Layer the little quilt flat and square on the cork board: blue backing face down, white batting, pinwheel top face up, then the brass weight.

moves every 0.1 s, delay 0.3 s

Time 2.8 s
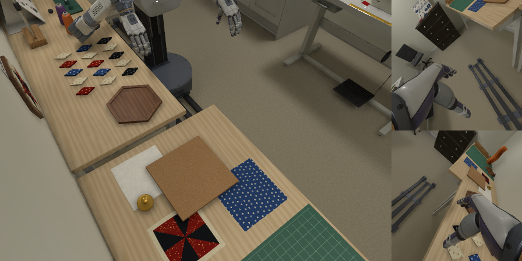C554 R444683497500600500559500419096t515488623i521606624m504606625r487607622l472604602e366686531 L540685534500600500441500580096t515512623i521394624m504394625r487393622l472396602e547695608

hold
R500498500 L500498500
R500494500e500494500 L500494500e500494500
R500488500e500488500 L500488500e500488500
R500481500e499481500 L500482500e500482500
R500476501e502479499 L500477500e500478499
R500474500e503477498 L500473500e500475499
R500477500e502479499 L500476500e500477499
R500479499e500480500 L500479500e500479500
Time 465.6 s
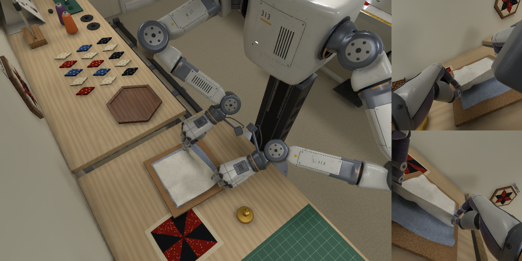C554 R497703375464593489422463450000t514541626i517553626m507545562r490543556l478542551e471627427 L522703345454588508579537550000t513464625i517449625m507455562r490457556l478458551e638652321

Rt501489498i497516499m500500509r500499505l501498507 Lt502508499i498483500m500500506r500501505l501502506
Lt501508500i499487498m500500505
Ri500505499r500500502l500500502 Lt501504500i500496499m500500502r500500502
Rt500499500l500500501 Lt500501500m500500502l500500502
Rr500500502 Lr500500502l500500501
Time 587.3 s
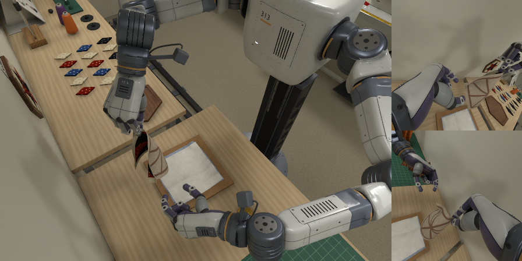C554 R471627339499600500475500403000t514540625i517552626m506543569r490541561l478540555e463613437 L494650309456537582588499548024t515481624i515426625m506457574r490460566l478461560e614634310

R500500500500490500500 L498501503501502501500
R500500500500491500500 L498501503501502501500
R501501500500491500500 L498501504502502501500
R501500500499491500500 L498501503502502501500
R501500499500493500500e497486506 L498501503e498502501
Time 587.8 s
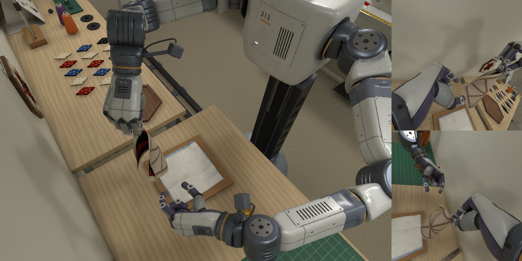C554 R471627339500600500492500400000t514540625i517552626m506543569r490541561l478540555e463614437 L493650311458534584590500544024t515481624i515426625m506457574r490460566l478461560e611636310

R500500500500495500500e495470511 L498501501501501501500
Re495460515 L499501501
Re497464514 L499500501501501500500
R499499501
hold
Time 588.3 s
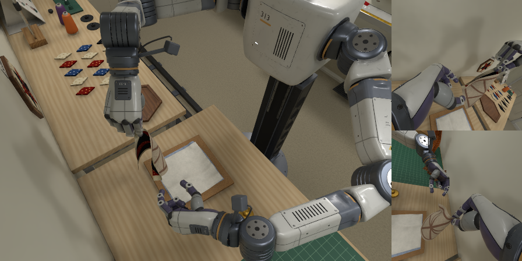C554 R471627339499600500502500400000t514540625i517552626m506543569r490541561l478540555e461605440 L492650312460532586590500543024t515481624i515426625m506457574r490460566l478461560e610638310

hold
hold
hold
hold
hold
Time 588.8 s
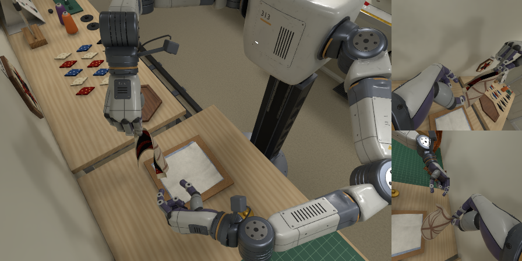C554 R471627340500600500502500400000t514540625i517552626m506543569r490541561l478540555e461600443 L492650312460532586591500542024t515481624i515426625m506457574r490460566l478461560e609637311

hold
hold
hold
hold
hold
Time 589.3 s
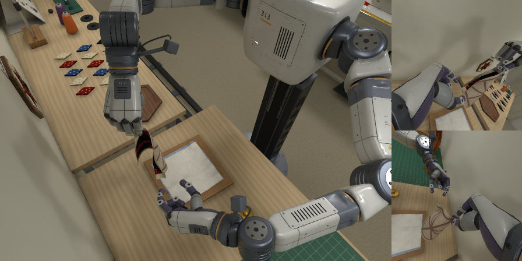C554 R471627340500600500502500400000t514540625i517552626m506543569r490541561l478540555e461600443 L492650312460532586591500542024t515481624i515426625m506457574r490460566l478461560e609637311

hold
hold
hold
hold
hold
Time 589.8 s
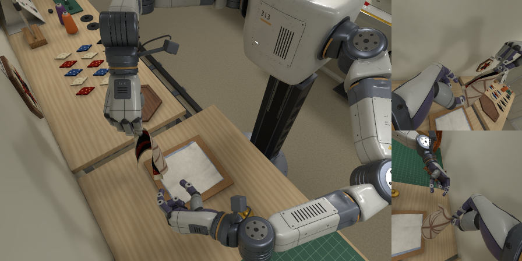C554 R471627340500600500502500400000t514540625i517552626m506543569r490541561l478540555e461600443 L492650312460532586591500542024t515481624i515426625m506457574r490460566l478461560e609637311

L497501503t500498500i500501500
L494503506t500493499i500506499m500500499r500500499l500500499
L490505510t500498500i500501500m500500501r499500500l501500500
L487505512t500494499i500506499m500500499r500500499l501500499
L487506515t500499500i500500501m500500501r500500501l500500501
L488506515t500494499i500505499m500500498r500500499l500500499
L490506515t500503501i500498501m500500501r500500501l500500501
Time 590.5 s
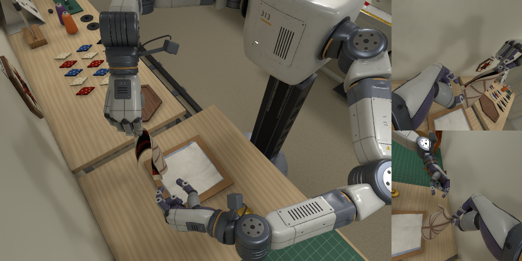C554 R471627340500600500502500400000t514540625i517552626m506543569r490541561l478540555e461600443 L489651315460531586591500542019t515477624i515429625m506457574r490460566l479461559e607638311

L492505513e496501500
Re500497500 L495505511
L497503507
L498501504
hold
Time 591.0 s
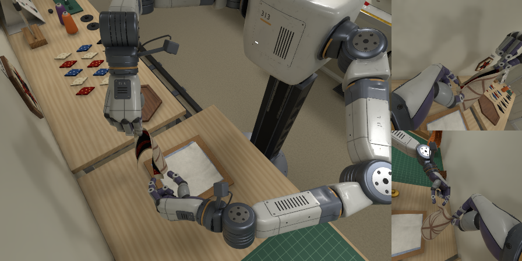C554 R471627340500600500502500400000t514540625i517552626m506543569r490541561l478540555e461600443 L484654322460532586591500542019t515477624i515429626m506457574r490460566l479461560e604639312

L500500500
hold
hold
hold
Lt500494500i500506500
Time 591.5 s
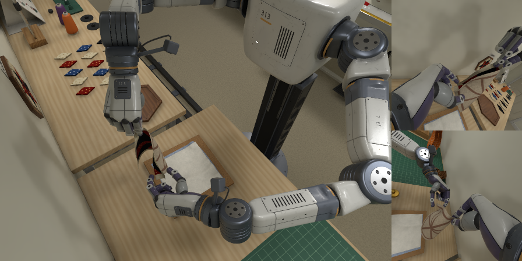C554 R471627340500600500502500400000t514540625i517552626m506543569r490541561l478540555e461599443 L483655323460532586591500542019t515477624i515429626m506457574r490460567l479461560e604639312

hold
Lt500494500i500506500
Lt500495500i500506500
Li500506500
Lt499496500i500507500
Lt500495500i501507500
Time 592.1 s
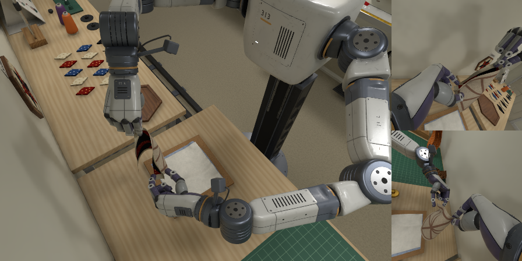C554 R471627340500600500502500400000t514540625i517552626m506543569r490541561l478540555e461599443 L483655323460532586591500542010t515471625i516435626m506457574r490460567l479461560e604639312

Lt500495500i501507500
Lt500495500i501507499
Lt500495500i501507498
Lt500495500i501506498
Lt500494500
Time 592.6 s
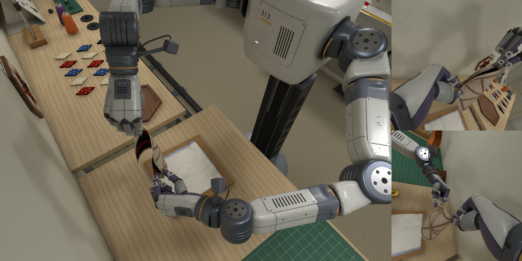C554 R471627340500600500502500400000t514540625i517552626m506543569r490541561l478540555e461599443 L483655323460532586591500542000t515464625i516446626m506457574r490460567l479461560e604639312

Lt500492499
Lt500491499
Lt501492497m500500499r500500499l500500499
Lt501492497i501506498m500500497r500500497l500500498
Lt501491497i501508498l501500497
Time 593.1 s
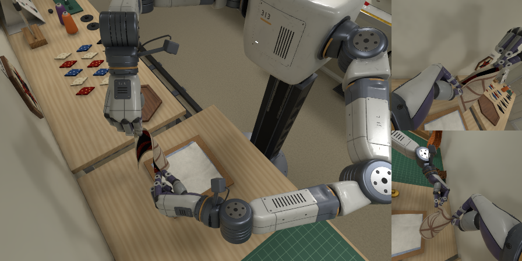C554 R471627340500600500502500400000t514540625i517552626m506543569r490541561l478540555e461599443 L483655323460532586591500542000t515461626i517448626m506457575r490460567l479461560e604639312

Lm500500497r500500497
Lm500500497r500500497l500499498
Lr500499498
Lm500500498r500499498l500499499
hold
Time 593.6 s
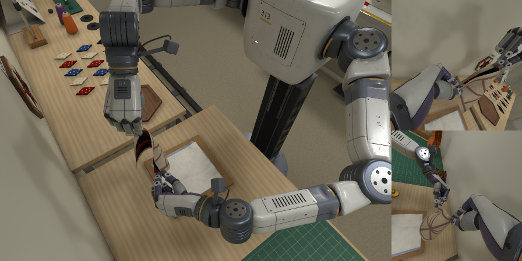C554 R471627340500600500502500400000t514540625i517552626m506543569r490541561l478540555e461599443 L483655323460532586591500542000t515460626i516448626m506457571r490460563l479461557e604639312

Ll500500499
hold
hold
hold
R500501501500501499500 L500500500499500500500
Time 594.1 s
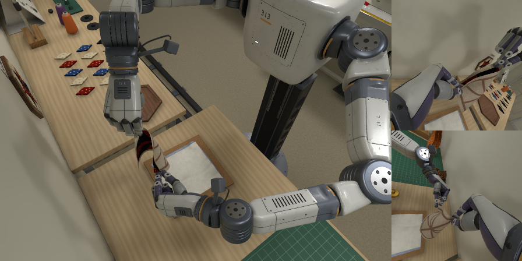C554 R471627340500600500502500400000t514540625i517552626m506543569r490541561l478540555e461599443 L483655323460532586591500542000t515460626i516448626m506457568r490459561l479460555e604639312

R499503502500503499500 L501500500498500499500
R498505503499505498500 L502501500496499498500
R498506504499507498500 L502501500494499497500
R498507506499508498500 L501501500493499496500
R498508507499509498500 L501501500492499496500
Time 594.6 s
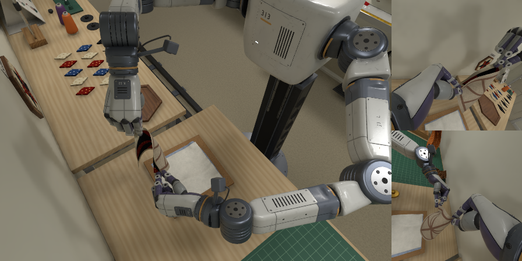C554 R471628340501600500499500400000t514540625i517552626m506543569r490541561l478540555e460600444 L483655323460533586591500542000t515460626i516448626m506457568r490459561l478460555e605638311

R497509507498510498500 L502502500492499496500
R498508507498510497500 L502502501492499496500
R498508507499509497500 L502501500492499495500
R497509507499509497500 L502500500492499495500
R497509507499510498500 L502500500492499496500
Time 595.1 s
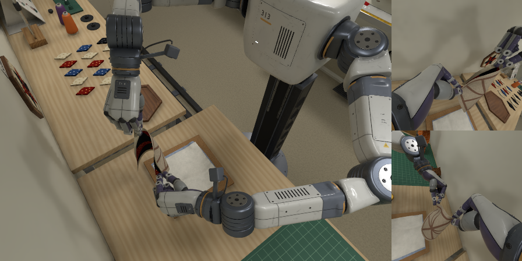C554 R470631343504600497484498401000t514540625i517552626m506543569r490541561l478540555e458601449 L484656323461546580590499544000t515460626i516448626m506457568r490459561l478460555e606632310

R497509507499510498500 L501501501492499496500
R498508507499509498500 L501501502492499496500
R498509507499509497500 L501501502492499495500
R498510507499510497500 L501501501492499495500
R498510507499510497500 L501500501492499496500e499482498
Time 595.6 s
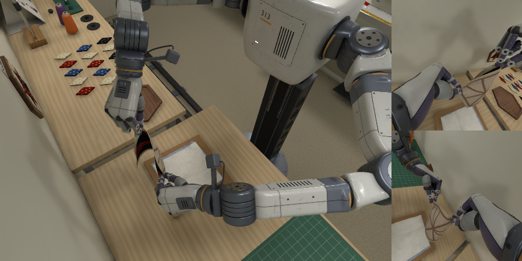C554 R469636346508600494468497405000t514540625i517552626m506543569r490541561l478540555e457603453 L485657323464559572589499546000t515460626i516448626m506457568r490459561l478460555e606625308

R498510507499510498500 L501500501492499496500
R498509506498509498500 L502500501492499496500
R498510506498509498500 L501500502493499496500
R498510506499509497500 L501500502493499496500
R498511506499510497500 L501500502492499495500
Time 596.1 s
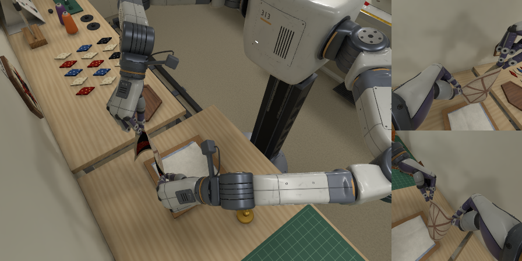C554 R468641350511599490452496412000t514540625i517552626m506543569r490541561l478540555e456605457 L486658323468572562588499548000t515460626i516448626m506457568r490459561l478460555e606617307

R498511506499510497500 L501500502492499495500
R498511506499510498500 L501500502492499495500e494482501
R498511506499509498500e499502505 L500501502492499496500
R499511506499509498500 L500500501492499496500
R498510505499510497500 L500499502492499496500
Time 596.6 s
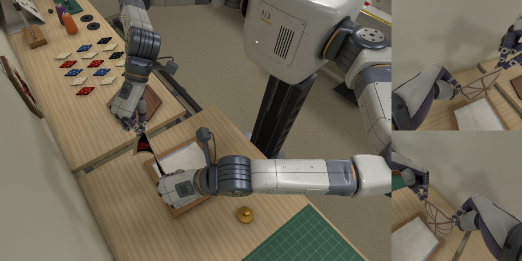C554 R467645352514598486439497421000t515540625i517552626m506543569r490541561l478540555e455608460 L487658323472580553587498549000t515460626i516448626m506457568r490459561l478460555e604610307

R500512506499510497500 L501500503492499495500
R500511505499510497500 L500500503492499495500
R500511505499509498500 L500500503492499496500
R499511505499509498500 L500501503492499496500
R499511505498509498500 L500500503492499496500
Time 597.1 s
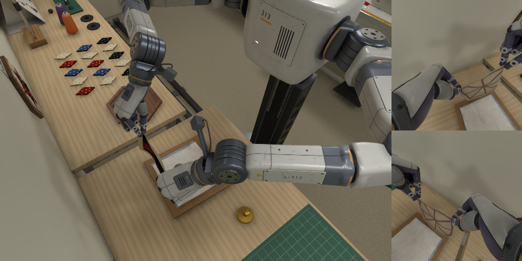C554 R467651355515597482427498432000t515540625i517552626m506543569r490541561l478540555e455610461 L487658324477588541586499551000t515460626i516448626m506457568r490459561l478460555e601603308

R499511505498510497500 L500500503492498495500
R499511504499509498500 L500500504493499496500
R499509503500507498500 L500499503494499497500
R500506502500505499500 L500500501496499498500
R501504501500504499500 L500500501497499498500
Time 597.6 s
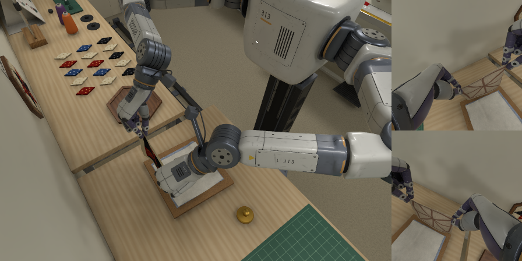C554 R466656357516596477417500444000t515540625i517552626m506543569r490541561l478540555e455613462 L487659325483594528585499553000t515460626i516448626m506457568r490459561l478460555e597599309

hold
hold
R500500500
hold
hold
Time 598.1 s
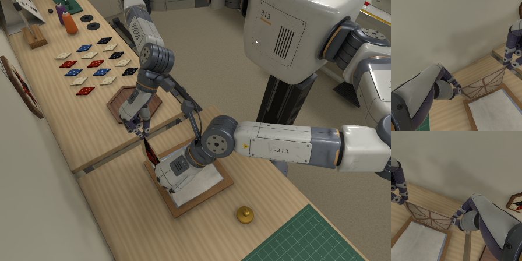C554 R466658358516596475413502450000t515540625i517552626m506543569r490541561l478540555e455614462 L487659326486596523584500554000t515460626i516448626m506457568r490459561l478460555e595598310

hold
Re500499501 L500499500e501501500
R500499500e500500501 Le501502500
Re500502501 Le501503501
Re500505501 Le501505501
Re500507501 Le502507501
Re500507500 Le502508501
Re500509500 L500499500e502510501
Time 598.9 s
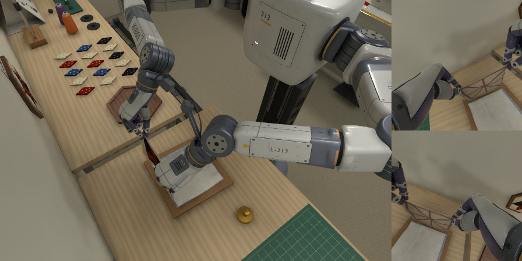C554 R467659358516596475413502450000t515540625i517552626m506543569r490541561l478540555e455615462 L487659326486596523584500554000t515460626i516448626m506457568r490459561l478460555e596599310

Re500511500 Le502512501
Re500511500 Le502512501
Re501510500 Le502511502
Re501511500 Le502512502
Re501512499 Le501514502
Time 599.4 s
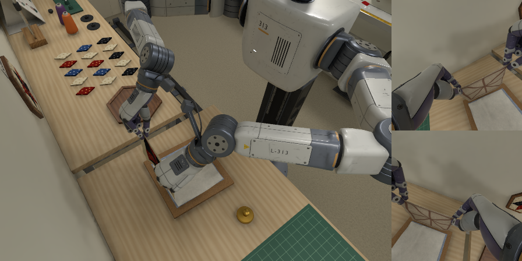C554 R466658358516596475413501450000t515540625i517552626m506543569r490541561l478540555e455619462 L487659326486596523584500554000t515460626i516448626m506457568r490459561l478460555e597604310

Re501512499 Le501514502
Re501511499 Le501513502
Re501511499 Le501513503
R500500500e501511499 L500500500e501512503
Re501510499 Le500511502
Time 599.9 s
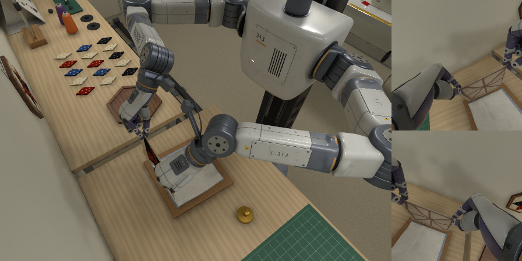C554 R466658358516596475413501450000t515540625i517552626m506543569r490541561l478540555e455625461 L487659326486596523584500554000t515460626i516448626m506457568r490459561l478460555e597611311

Re501507500 Le500508501
L500501500
R500501500e500503500 Le500503501
hold
hold
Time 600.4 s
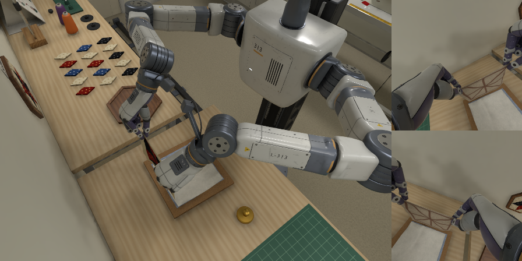C554 R466658358516596475413501450000t515540625i517552626m506543569r490541561l478540555e456629461 L487659325486596523584500554000t515460626i516448626m506457568r490459561l478460555e597615312

hold
hold
R500502500 L500502500
R500505500499499500500 L500503500
R499507500 L500506500499500500500
R499509500500498500500 L499507499
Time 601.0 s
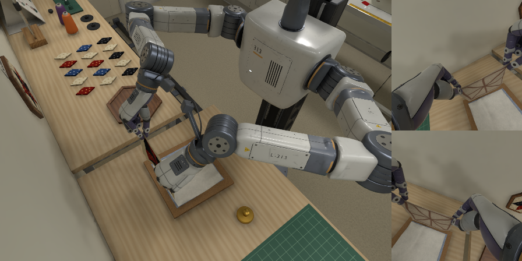C554 R466658358516596475413501450000t515540625i517552626m506543569r490541561l478540555e456629460 L487659326486596523584500554000t515460626i516448626m506457568r490459561l478460555e597616312

R499509499 L499508499499500499500
R499510499500498500500 L499508499499500499500
R499510499 L500509499
R500510500499499500500 L500509499
R500509500499499501500 L500507499499500499500
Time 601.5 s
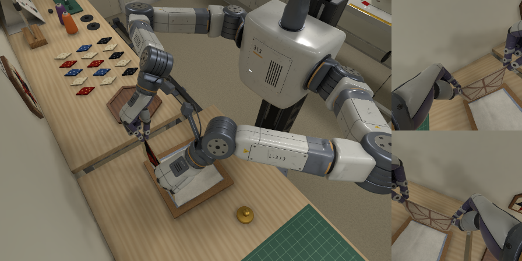C554 R466663357516596475415501448000t515540625i517552626m506543569r490541561l478540555e455631461 L487662325486597521584500554000t515460626i516448626m506457568r490459561l478460555e597617312

R499508500 L500506499
R499506500500499500500 L500504500
R499504500 L500504500
R500502500500499500500
hold
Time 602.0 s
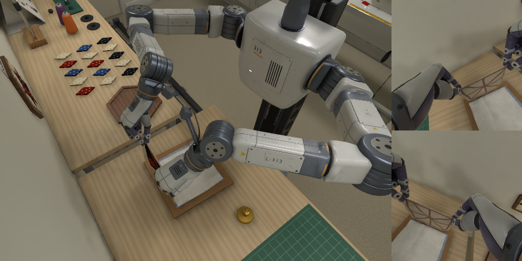C554 R466667357516595475416500446000t515540625i517552626m506543569r490541561l478540555e455634462 L487665325487597520584500554000t515460626i516448626m506457568r490459561l478460555e596618312

hold
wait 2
R500502500 L500501500
R500504500 L500503499
R500507500 L500505499
R500508500 L500506499
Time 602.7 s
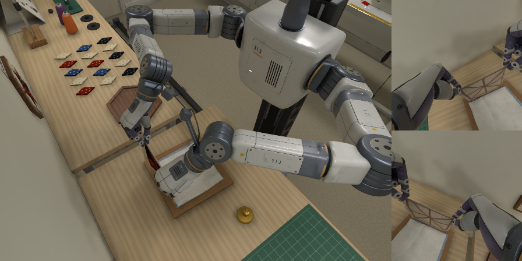C554 R466667357516595475416500446000t515540625i517552626m506543569r490541561l478540555e455634462 L487666325487597520584500554000t515460626i516448626m506457568r490459561l478460555e596618312

R502507501 L502506501499500501500
R504505502499500501500 L504505503499500502500
R506503504498500502500 L506503504499500502500
R507503505498500503500 L507502505499500502500
R507502505 L507502505499500502500
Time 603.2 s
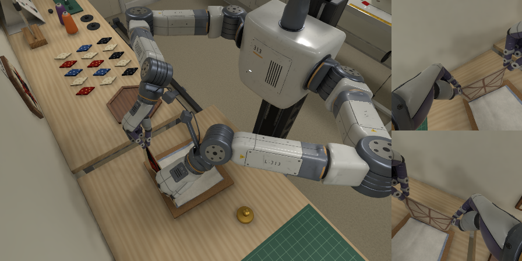C554 R467671358516595474416499446000t515540625i517552626m506543569r490541561l478540555e455636463 L488669325486597520584502554000t515460626i516448626m506457568r490459561l478460555e597619311

R507502504499500502500 L508502505
R508502504 L508503505499500501500
R508503505499500502500 L508503505498500501500e508497499
R508503505 L507503504499500502500
R507503505499500501500 L507502504499500502500
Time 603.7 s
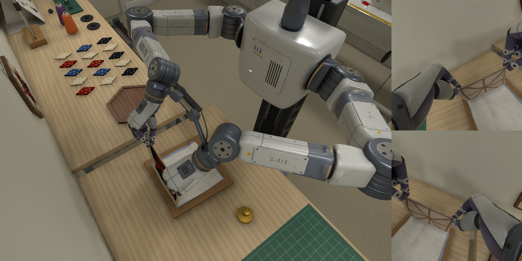C554 R470672360512595472416495446000t515539625i517552626m506543569r490541561l478540555e454636464 L492670328483597518584505554000t515460626i516448626m506457568r490459561l478460555e601620311

R507503505499500501500 L507503504
R507503505499500502500 L507504505499500501500
R507503505 L506504504499500501500
R506504504499500501500 L506505504499500501500
R506504504 L506505504499500501500
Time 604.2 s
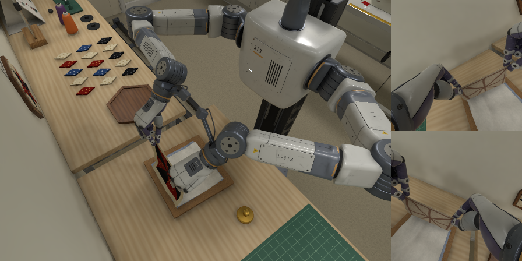C554 R473673362510595471416492446000t515539625i517552626m506543569r490541561l478540555e454637466 L494671330481597516584508554000t515460626i516448626m506457568r490459561l478460555e604620310

R506505504500500501500 L506506504
R506505504500500501500 L506505504
R506506503 L506505504
R505506503 L506505503
R505507503 L506506503
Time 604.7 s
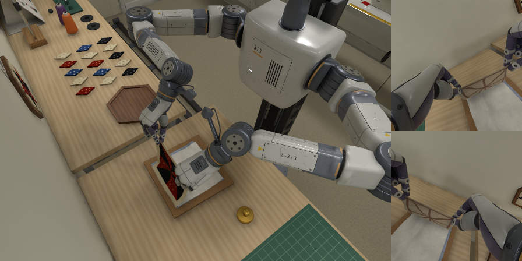C554 R477675364508595470416490446000t515539625i517552626m506543569r490541561l478540555e454638466 L498674332479597515584510554000t515460626i516448626m506457568r490459561l478460555e606621309

R505506503 L506506503
R505506504 L505506503
R505506504 L505505503
R504506504 L505506503500500501500
R504505503 L505506503
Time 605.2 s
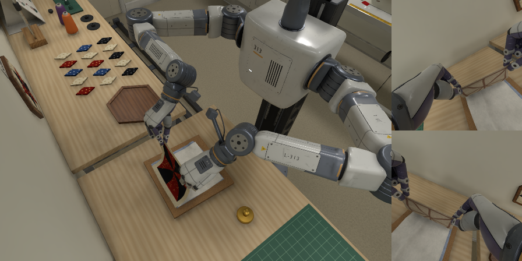C554 R479678366508595470417490446000t515539625i517552626m506543569r490541561l478540555e454639466 L500676333479597515584510554000t515460626i516448626m506457568r490459561l478460555e608623309

R505505504 L505506503
R506506504500500501500 L505505503e503499500
R505506504499500501500 L505505503499500501500
R505506503499500501500 L505505504
R505506503 L505506504
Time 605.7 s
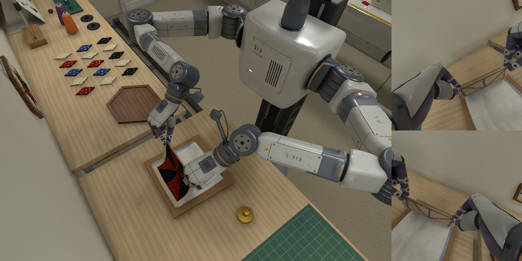C554 R481681367508595470417490446000t515539625i517552626m506543569r490541561l478540555e454641467 L503679335478597515584510554000t515460626i516448626m506457568r490459561l478460555e610624308

R506506503500500501500 L505506503
R505506503 L505506503499501501500
R505506503499500501500 L505506503
R505506503 L505506504
R505507504 L505507503500500501500
